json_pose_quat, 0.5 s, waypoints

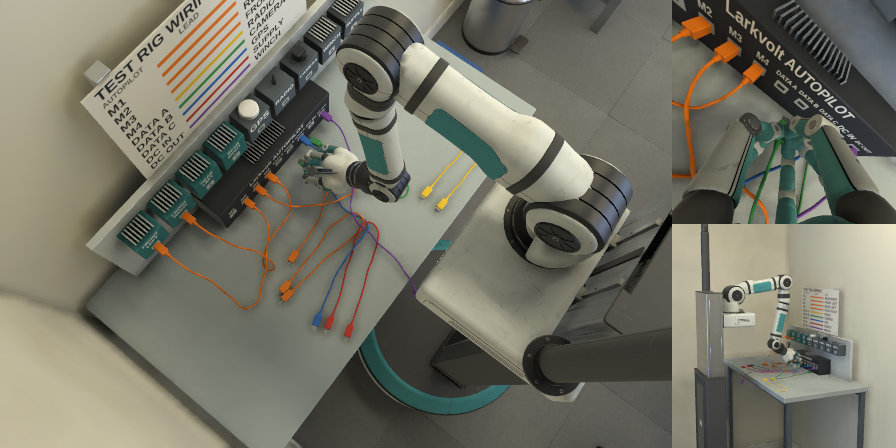R 539 40 907, 79 10 -60, -8 -96 -25, 6, tips 0 -9 142, 8 -3 142, 5 7 142, -3 14 144, -12 -11 144. Base. Camera 192 420 2126, 16 -24 -96, -79 -61 2
{"arm": {"position": [0.539, 0.040, 0.907], "rotation": [0.099, -0.891, 0.090, -0.433], "gripper": 0.006, "thumb": [0.000, -0.009, 0.142], "index": [0.008, -0.003, 0.142], "middle": [0.005, 0.007, 0.142], "ring": [-0.003, 0.014, 0.144], "little": [-0.012, -0.011, 0.144]}, "base": [0.000, 0.000, 0.000]}

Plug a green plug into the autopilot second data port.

{"arm": {"position": [0.561, 0.035, 0.903], "rotation": [0.075, -0.865, 0.162, -0.469], "gripper": 0.003, "thumb": [0.000, 0.003, 0.134], "index": [-0.010, 0.003, 0.128], "middle": [-0.007, -0.010, 0.127], "ring": [0.007, -0.010, 0.126], "little": [0.010, 0.005, 0.127]}}
